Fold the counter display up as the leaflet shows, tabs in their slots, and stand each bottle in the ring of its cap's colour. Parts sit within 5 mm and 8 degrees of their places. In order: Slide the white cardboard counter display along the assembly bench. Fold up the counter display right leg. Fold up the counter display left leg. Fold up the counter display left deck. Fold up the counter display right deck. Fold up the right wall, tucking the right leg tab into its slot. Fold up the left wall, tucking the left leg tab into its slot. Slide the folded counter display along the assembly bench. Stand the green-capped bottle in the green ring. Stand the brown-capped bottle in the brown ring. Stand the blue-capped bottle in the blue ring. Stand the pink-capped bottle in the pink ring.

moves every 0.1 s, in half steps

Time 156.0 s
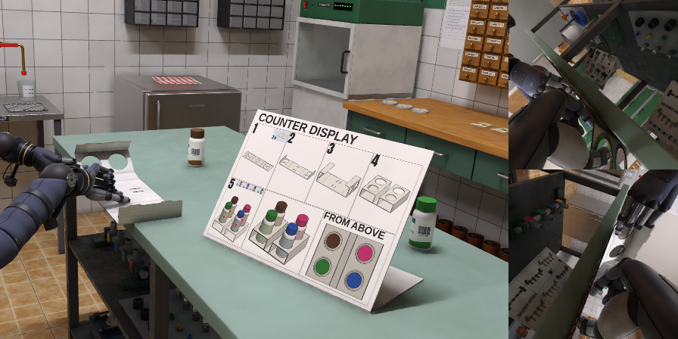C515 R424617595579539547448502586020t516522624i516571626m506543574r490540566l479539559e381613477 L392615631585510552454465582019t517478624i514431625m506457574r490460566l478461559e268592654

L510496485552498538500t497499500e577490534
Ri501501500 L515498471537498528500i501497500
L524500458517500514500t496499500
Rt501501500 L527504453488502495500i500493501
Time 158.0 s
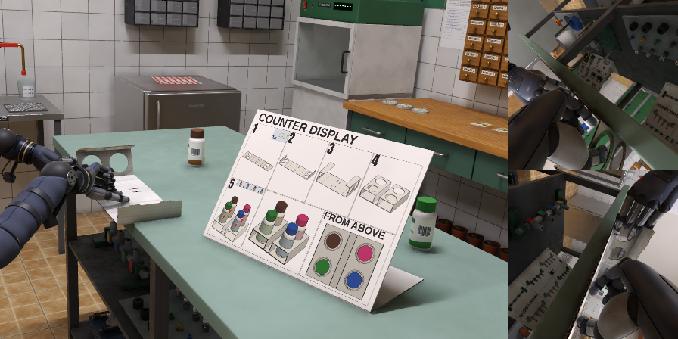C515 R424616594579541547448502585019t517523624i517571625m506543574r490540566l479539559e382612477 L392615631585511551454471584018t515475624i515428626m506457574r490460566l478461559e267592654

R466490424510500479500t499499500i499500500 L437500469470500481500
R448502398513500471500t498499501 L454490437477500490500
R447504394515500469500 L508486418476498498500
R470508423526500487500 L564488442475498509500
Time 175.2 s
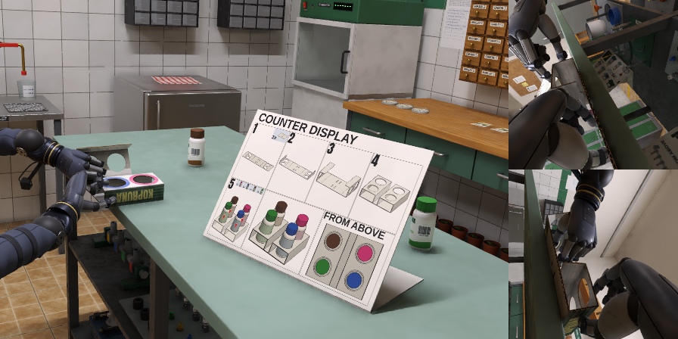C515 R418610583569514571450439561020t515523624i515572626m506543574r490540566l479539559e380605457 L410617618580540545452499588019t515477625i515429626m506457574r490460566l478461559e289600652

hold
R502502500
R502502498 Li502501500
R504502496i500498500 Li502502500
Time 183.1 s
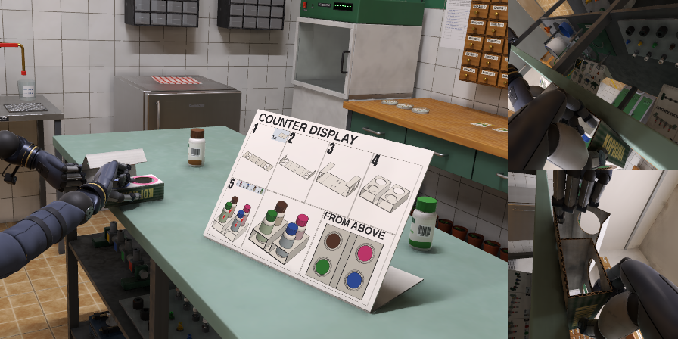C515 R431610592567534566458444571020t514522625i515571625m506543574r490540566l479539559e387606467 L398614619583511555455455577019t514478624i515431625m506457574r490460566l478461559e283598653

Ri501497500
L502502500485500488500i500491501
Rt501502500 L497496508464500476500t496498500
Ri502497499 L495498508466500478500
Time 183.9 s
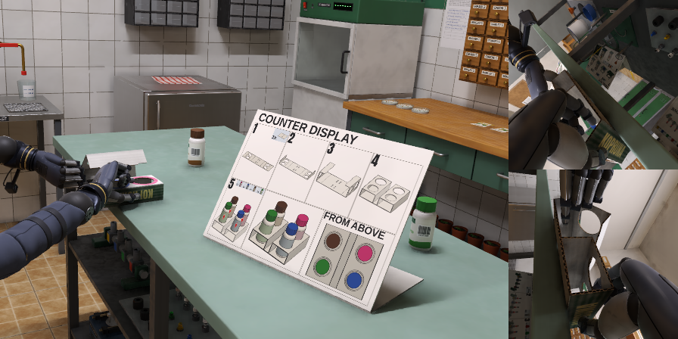C515 R431611592567534566458444571020t515523625i516572625m506543574r490540566l479539559e387606467 L398614620584511553451477584020t514477624i515428625m506457574r490460566l478461559e274599649

L473500485498500500500
L439498464496500498500
L441490468481500488500
L469480487460500478500
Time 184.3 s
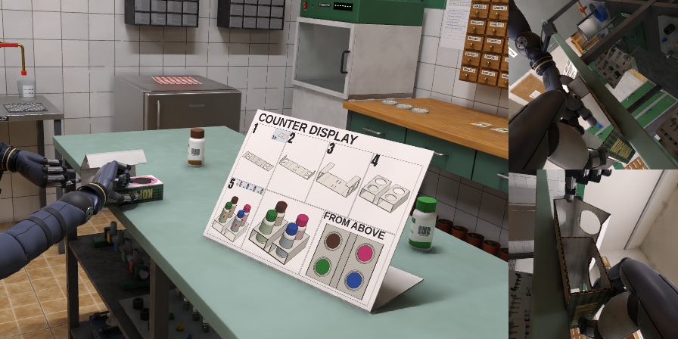C515 R431611592567534566458444571020t515523624i516572625m506543574r490540566l479539559e387606467 L388612615585512551450488586019t515477624i515429625m506457574r490460566l478461559e264600644

Ri500495500 L492476503447502472500
L497476508443502470500
L495476510443500470500
Rt500501500 L493476509445500470500
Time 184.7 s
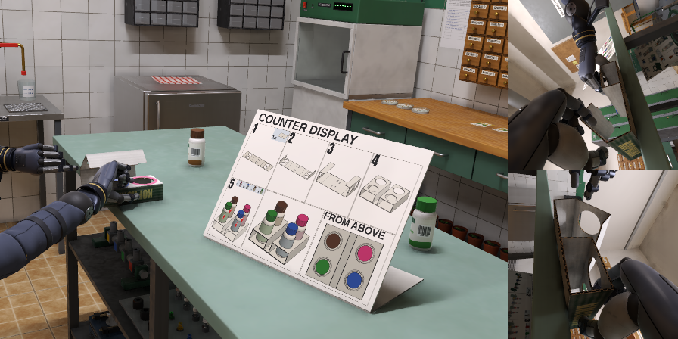C515 R431611592567534566458444571020t515523624i515571626m506543574r490540566l479539559e387606467 L387607616588514545453535581019t515477624i515429625m506457574r490460566l478461559e255606626

L495476510445500470500
L499478510445500470500
L524484523458510480500
Rt500501501 L560496542481524494500
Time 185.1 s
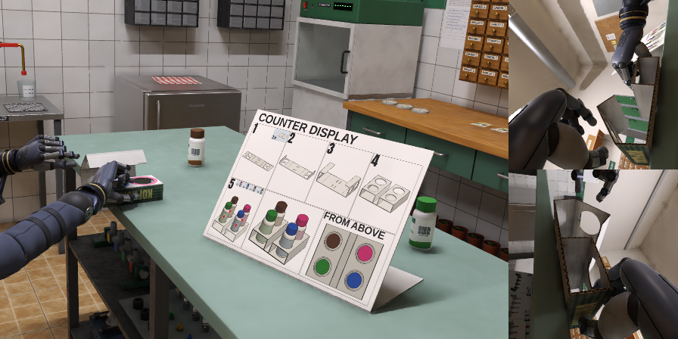C515 R431611592567534566458444571019t515523624i515571626m506543574r490540566l479539559e387606467 L388603617592512538464566566019t515477624i515429625m506457574r490460566l478461559e256612613

Rt500500501i501495499 L563510537500522504500
L537524512507508507500
L516530484512500505500
L511532475512498503500
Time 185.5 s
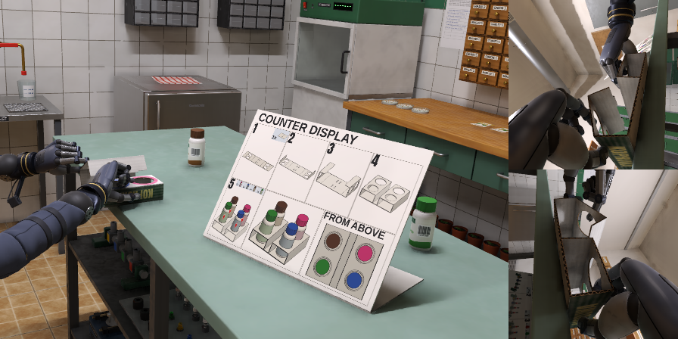C515 R431611592567534566458444571020t515522625i515571625m506543574r490540566l479539559e387606467 L397608620594514530468562571019t515477624i515429625m506457574r490460566l478461559e265612625

Rt500500499 L508524483510498503500
L505514494504500502500
hold
Lt501499501
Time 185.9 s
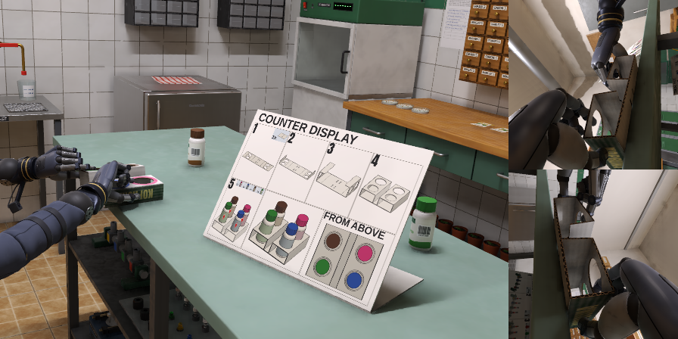C515 R431611592567534566458444571020t515522624i515571625m506543574r490540566l479539559e387606467 L398610618594514530467560573021t514478624i515428625m506457574r490460566l478461559e266613624

Li499501501
Rt501501500 L502500498
L505504494t502498500
L507506493
L507506491i501500499
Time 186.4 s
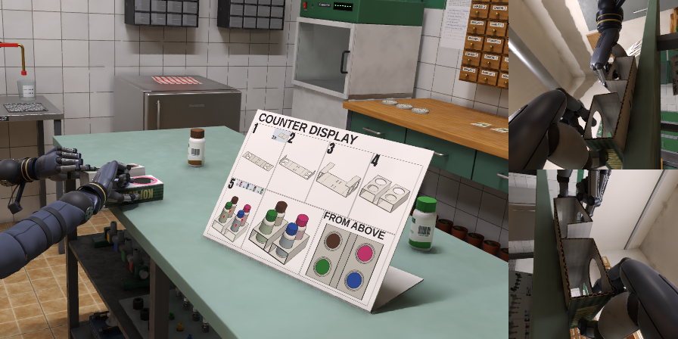C515 R431611592567534566458444571020t515522624i515571625m506543574r490540566l479539559e387606467 L398611618594514531467560573022t513479625i514429626m506457574r490460566l478461559e266613623

Rt501502500 L507506493
Lt504496499
Lt506495499
Lt506494499
Rt501502500i502497499 Lm499500501
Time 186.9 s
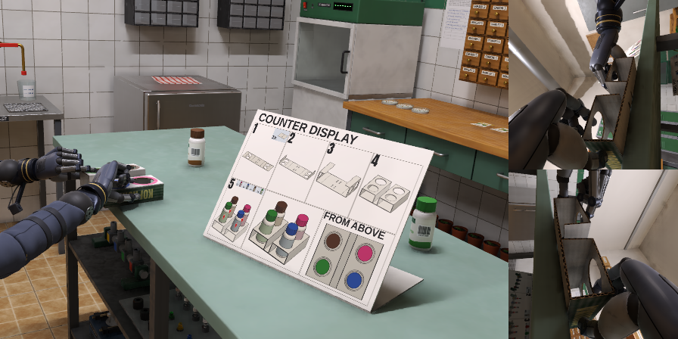C515 R431611592567534566458444571020t515522624i515570625m506543574r490540566l479539559e387606467 L399611617594514531467560573023t512480624i515429625m506456574r490460566l478461559e267613623

L504506496t507493499
L507506493
Rt501503500i501497500 Lt508492499
Lm500501501
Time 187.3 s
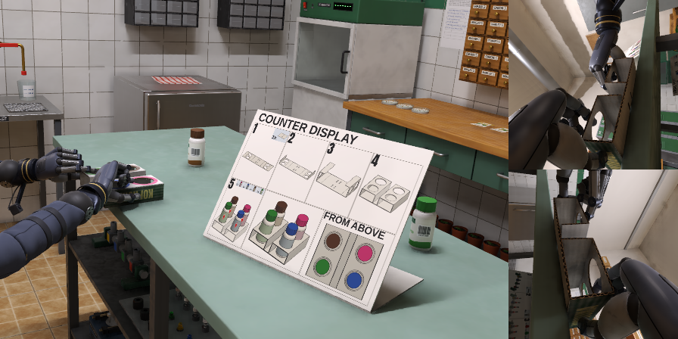C515 R431610592567534566458444571020t515522624i516571625m506543574r490540566l479539559e387606467 L399611617594514531467560573023t512480624i516429625m506456574r490460566l478461559e267613622

Lt509491499
Lt510490499m501501501
hold
L506504497t510489499
L507504495t511488498
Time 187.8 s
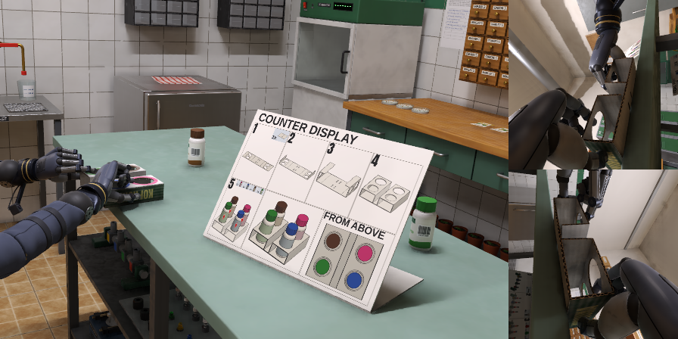C515 R431610592567534566458444571020t515522625i515571625m506543574r490540566l479539559e387606467 L399611616594514531467559573023t513480624i516428625m507456575r490460566l478461559e267613622

hold
Ri500497500 Lt511488498
Lt511488498
hold
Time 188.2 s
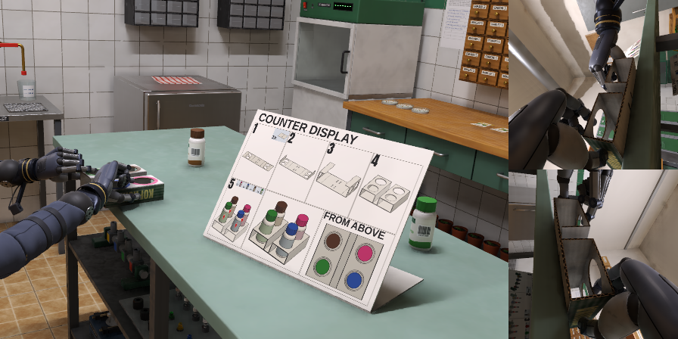C515 R431611592567534566458444571020t515522625i515571625m506543574r490540566l479539559e387606467 L399611616594514531467559573021t514478624i516428625m507456575r490460566l478461559e267614622

Lt511488498m500501499
hold
Rt502504499 Lt508494499
Ri501497500 Lt507496499m500499500
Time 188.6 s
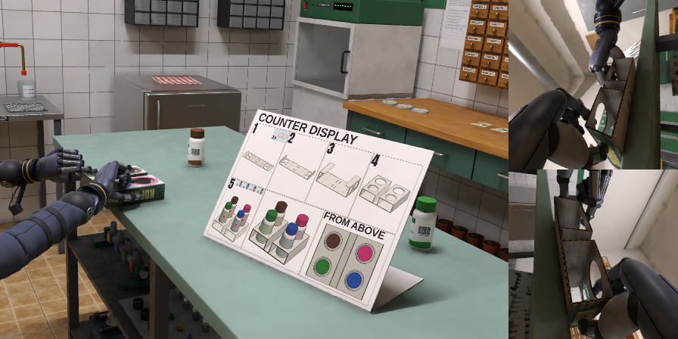C515 R431611592567534566458444571021t514521625i515571625m506543574r490540566l479539559e387605467 L399611616594514531467559573014t518472624i515429625m507457574r490460566l478461559e267614622

Lt506497500
Rt503505499 L502502498t506498500
L500502502t505499500
Ri502497499 L497502506t505500500
Rt503505499 L495502510t503501500
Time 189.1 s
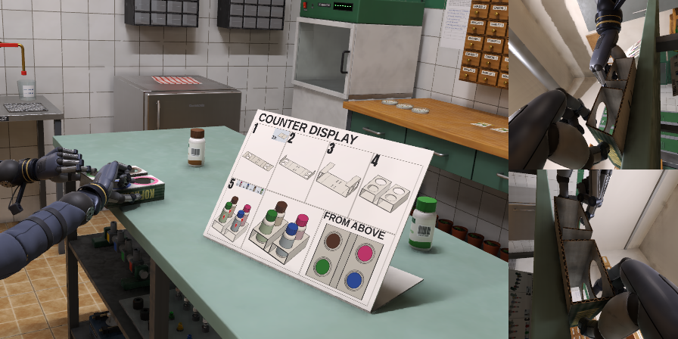C515 R431611592567534566458444571020t514522624i515571625m506543574r490540566l479539559e387605467 L399611617594514530467560573015t520472624i515428625m507456575r490460566l478461559e267613623

L495502508t502502500
Lt500503500
L500500502t499503500
Lt496503500
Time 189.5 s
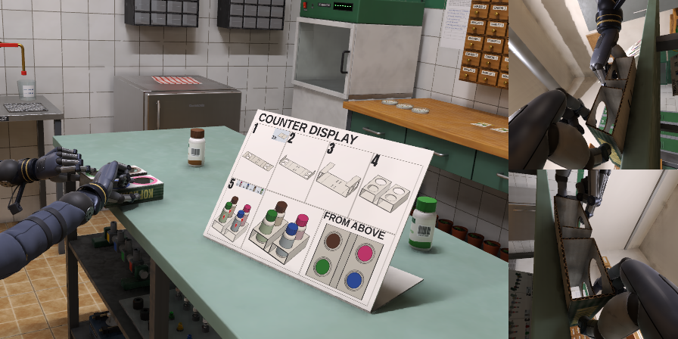C515 R431611592567534566458444571019t515523624i516572625m506543574r490540566l479539559e387605467 L398611617594514530467560573018t520475624i515428625m507456575r490460566l478461559e266613623

Lt495502500
Rt502503500
hold
Ri500495499 L498500502
hold
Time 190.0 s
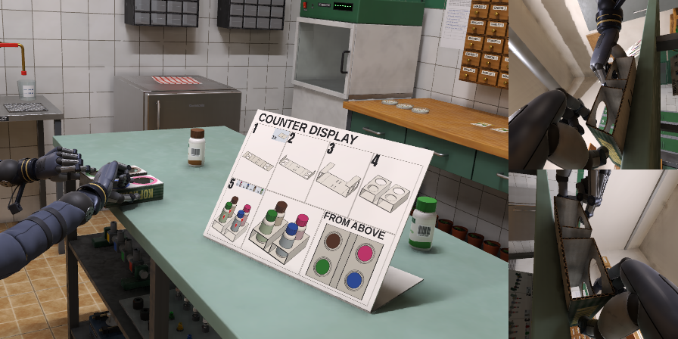C515 R431611592567534566458444571019t516523624i515572625m506543574r490540566l479539559e387605467 L398611618594514530467560573020t516477624i515428625m507456575r490460566l478461559e266613623

Ri500494500
hold
Rt501502500 Li499501500
Ri501494499
L502498502i500501500
L502496502
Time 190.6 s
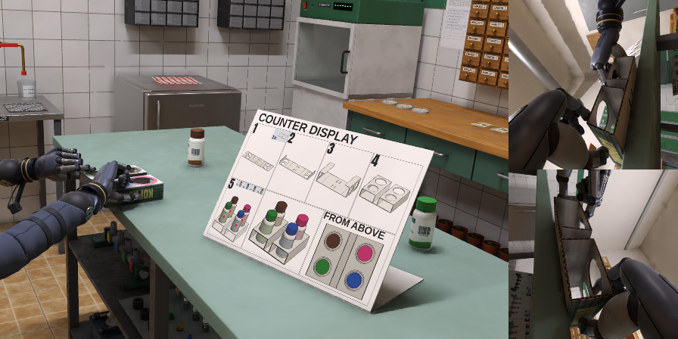C515 R431611592567534566458444571020t515523624i515571626m506543574r490540566l479539559e387606467 L398611618594514530467560573019t516477624i515429625m507456575r490460566l478461559e266613623

L500496500
L500498500
hold
hold
L495500485
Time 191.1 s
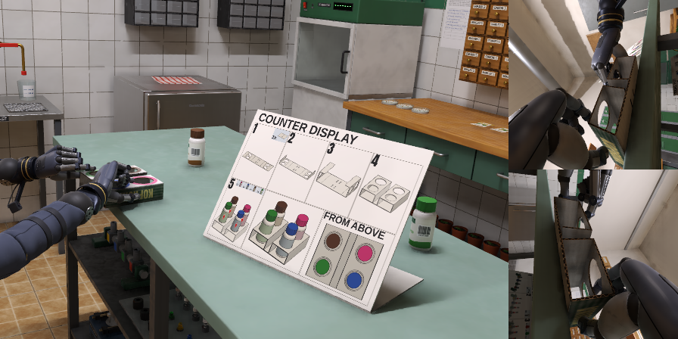C515 R431611592567534566458444571020t515523624i515571626m506543574r490540566l479539559e387606467 L398610618594514530467560573019t516477624i515429625m507456575r490460566l478461559e266613623

L491502471
Rt501502500 L492508477
L497512492
L500510502
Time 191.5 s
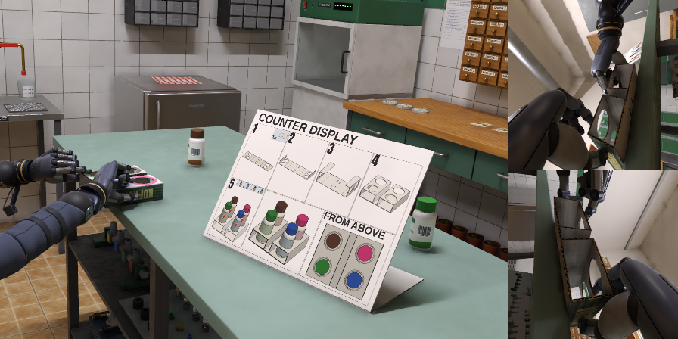C515 R431611592567534566458444571020t515523625i515571626m506543574r490540566l479539559e387606467 L397611614594514531467560573020t514477624i515428625m507456575r490460566l478461559e264613620

L497506506
Ri502494499 L497504508t501500501
L495502508
L495502510i500504500
